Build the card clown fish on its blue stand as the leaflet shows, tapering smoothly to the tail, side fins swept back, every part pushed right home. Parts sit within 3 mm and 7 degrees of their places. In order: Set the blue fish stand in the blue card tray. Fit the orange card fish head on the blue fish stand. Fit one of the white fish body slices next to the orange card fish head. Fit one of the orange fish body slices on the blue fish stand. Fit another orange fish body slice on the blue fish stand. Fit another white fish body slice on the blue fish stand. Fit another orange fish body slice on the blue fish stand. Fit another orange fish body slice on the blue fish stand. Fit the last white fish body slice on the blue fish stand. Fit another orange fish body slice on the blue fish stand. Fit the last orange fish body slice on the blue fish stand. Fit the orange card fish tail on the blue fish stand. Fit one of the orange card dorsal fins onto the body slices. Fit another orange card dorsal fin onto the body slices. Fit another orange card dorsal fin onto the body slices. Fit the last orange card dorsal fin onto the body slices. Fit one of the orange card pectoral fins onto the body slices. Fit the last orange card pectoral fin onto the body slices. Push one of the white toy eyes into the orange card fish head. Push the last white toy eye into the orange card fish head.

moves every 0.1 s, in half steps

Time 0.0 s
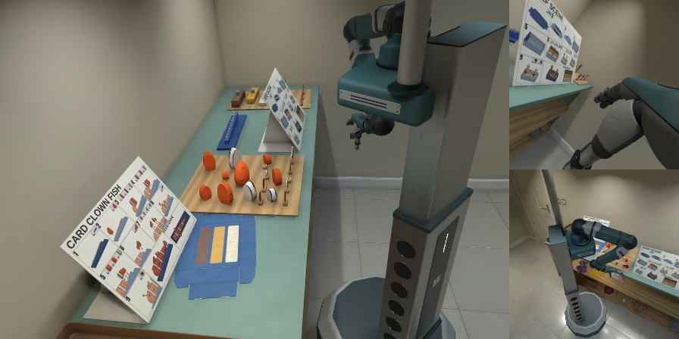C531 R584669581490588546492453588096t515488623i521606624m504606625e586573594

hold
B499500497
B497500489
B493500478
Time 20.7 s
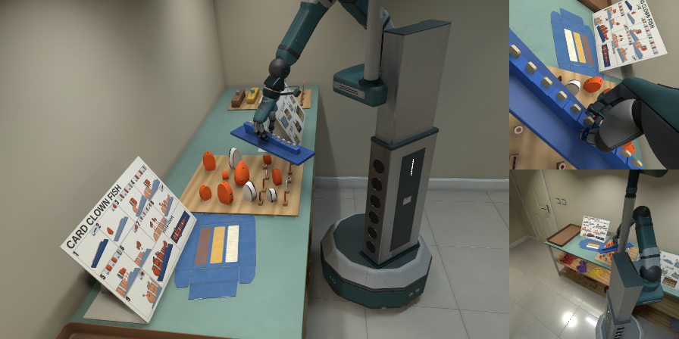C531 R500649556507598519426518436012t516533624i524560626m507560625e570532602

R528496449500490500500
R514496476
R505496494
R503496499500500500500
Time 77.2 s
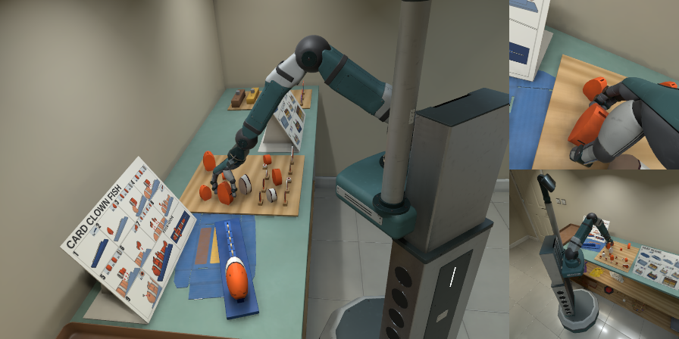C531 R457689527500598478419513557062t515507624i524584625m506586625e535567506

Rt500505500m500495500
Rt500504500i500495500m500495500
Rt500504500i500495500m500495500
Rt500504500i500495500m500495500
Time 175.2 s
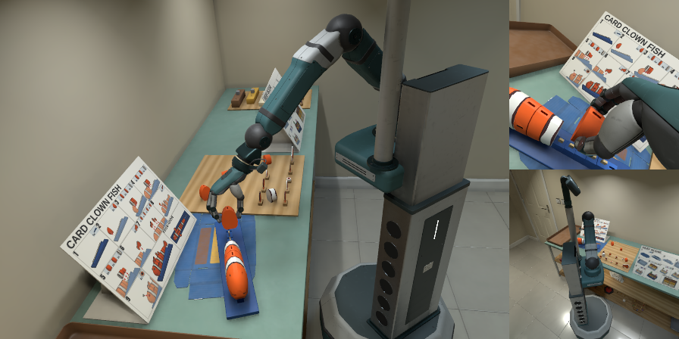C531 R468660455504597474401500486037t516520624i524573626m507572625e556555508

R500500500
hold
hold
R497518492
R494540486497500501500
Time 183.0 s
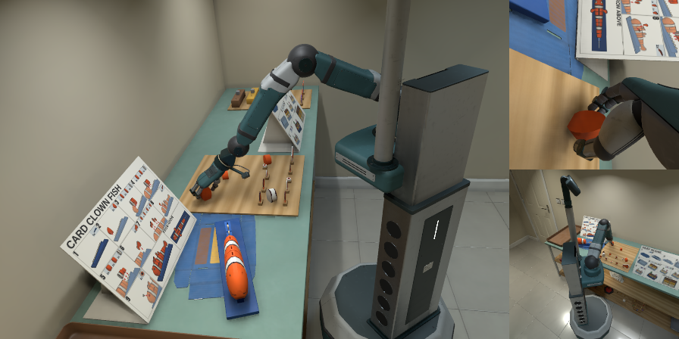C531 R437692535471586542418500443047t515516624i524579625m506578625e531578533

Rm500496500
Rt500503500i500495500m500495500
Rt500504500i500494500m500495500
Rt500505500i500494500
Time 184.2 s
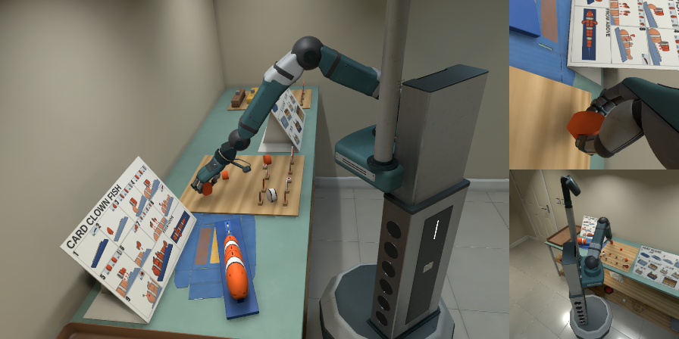C531 R439683531470586541419500441034t515522624i523571625m506570625e535572532

R547426434500488500500
R555432423500486500500
R554438420500484500500
R551444421501484498500
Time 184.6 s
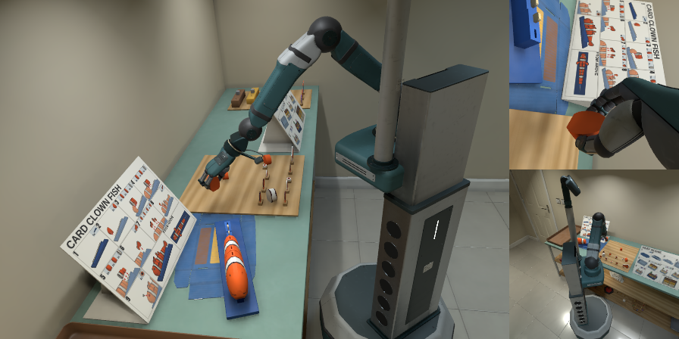C531 R450669515465586538426499433034t515522624i523571625m506570625e546559526

R545452429499486497500
R540460439498488499500
R527474460500492500500
R511488483
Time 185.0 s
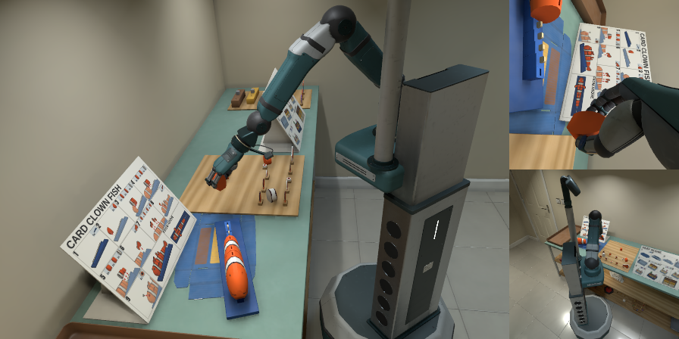C531 R457661504462586535431499427034t515522624i523571625m506570625e555552522

hold
hold
hold
B498500496
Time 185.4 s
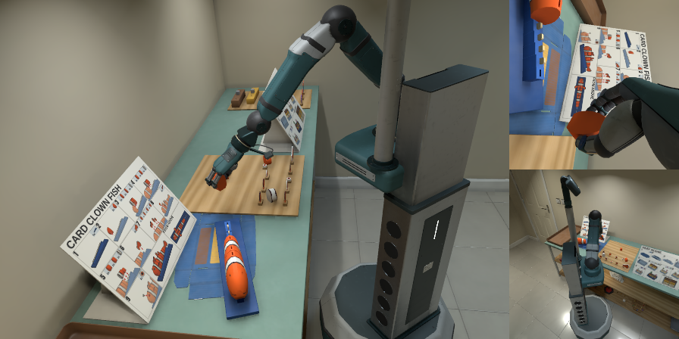C531 R457661504463586535431499428034t515522624i523571625m506570625e555552522

B494500487
B489500475
B484501463
R502500501 B480501452
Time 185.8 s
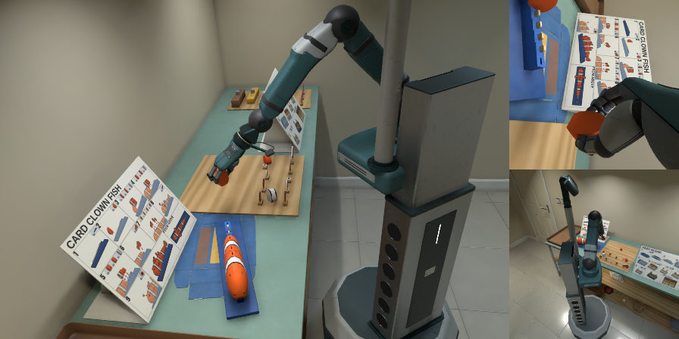C531 R459661512466586538425500434034t515522624i523571625m506570625e557552522

R501500503 B476501443
B472502436
B469502429
B467502426
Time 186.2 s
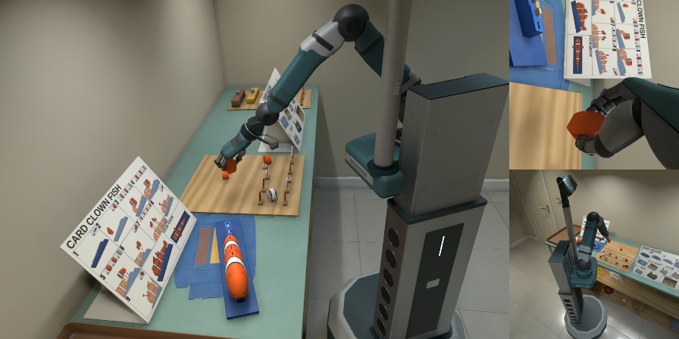C531 R465661532474586544414500450034t515522624i523571625m506570625e563552522

B465503423
B465503421
R502500501 B466503423
R501500503 B467502427
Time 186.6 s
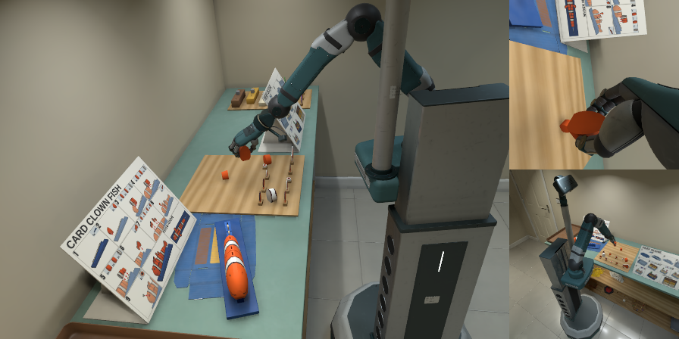C531 R478662552485586549404500472034t515522624i523571625m506570625e571552520

B470502432
B472502437
B476502445
R500500500 B480501455
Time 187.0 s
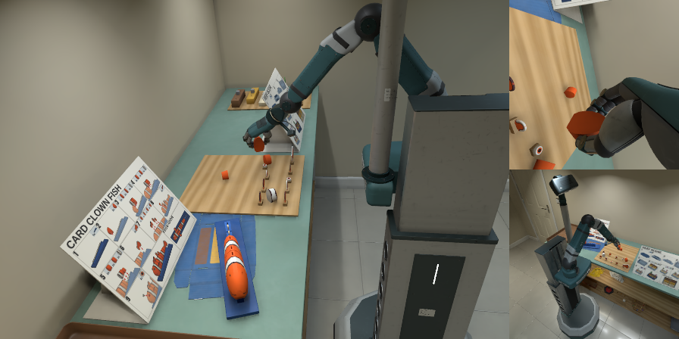C531 R491661566494586551401500489034t515522624i523571625m506570625e577552517

R498500499 B484501466
B489501476
B495501488
R500500500 B496501497
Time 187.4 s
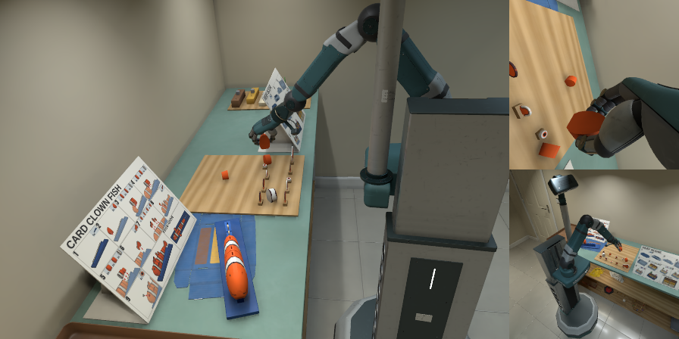C531 R495662569497586551400500495034t515522624i523571625m506570625e578552515

B491501501
B482501503
R500498496i500493499m500494498 B473500505
B464500507
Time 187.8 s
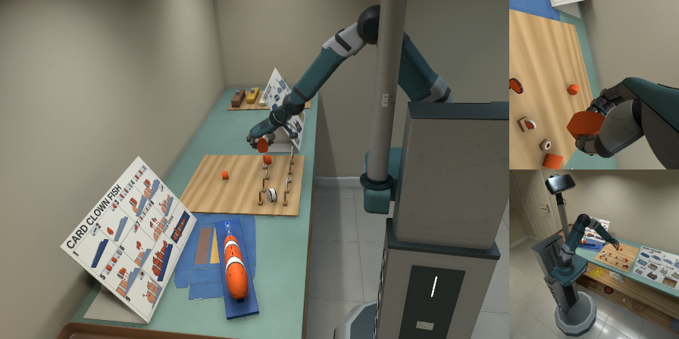C531 R492662560497586551400499495034t515522624i524571625m506570625e577552508

B456500506
B449500506
B443500508
B438500508
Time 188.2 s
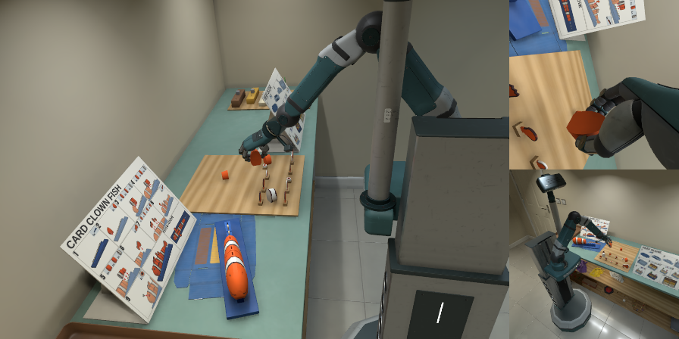C531 R486662536496586551400499493034t515522624i524571625m507570625e571552487

B434500508
B432499509
B430499509
B430499508
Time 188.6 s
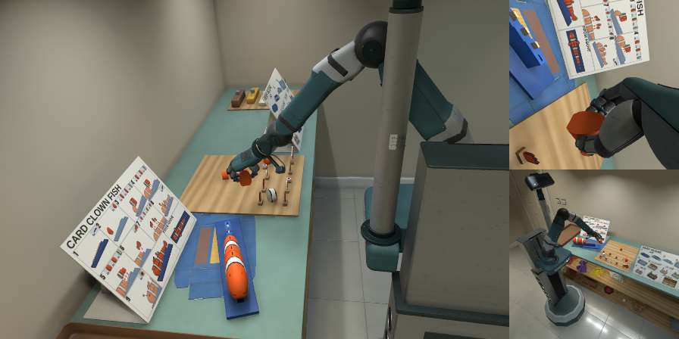C531 R477662504495586551400500491034t515522624i524571625m507570625e563552457

B432499507
B434499507
B438499505
B443500505
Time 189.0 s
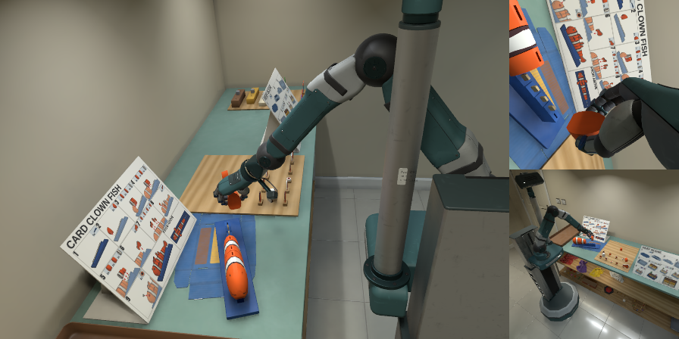C531 R469661474494586551401500489034t515522624i524571625m507570625e557552428

B449500504
B456500504
B464500504
B472500503
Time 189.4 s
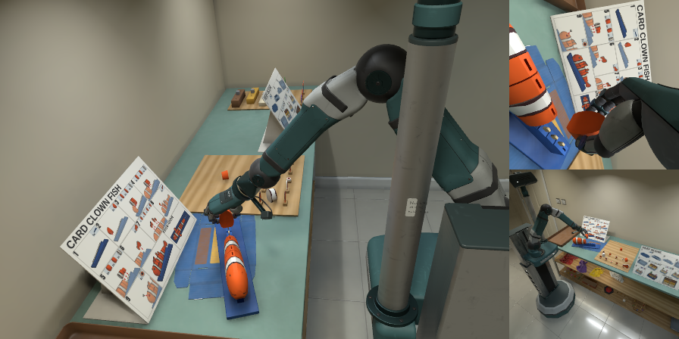C531 R465661454493586551401500488034t515522624i524571625m507570625e553552408

B481500502
B491500501
hold
hold
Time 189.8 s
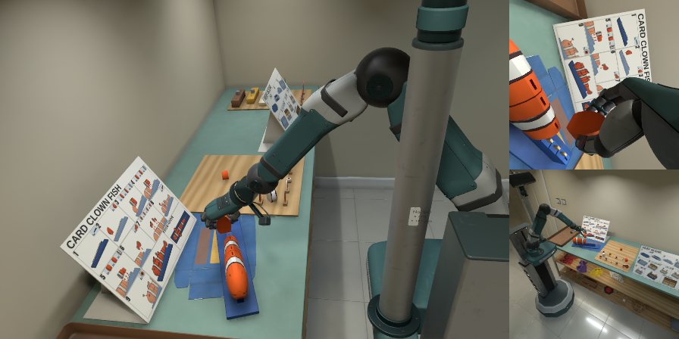C531 R464662451493586551401500487034t515522624i524571625m507570625e552552403

hold
hold
R507508522502502501500 B500500500
R511522539504504500500
